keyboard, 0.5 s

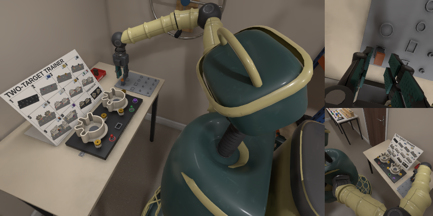R -199 654 935, 0 100 0, 95 0 -31, 33. Base. Camera 737, 7 70 71, 100 -9 0

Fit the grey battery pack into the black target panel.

> f7
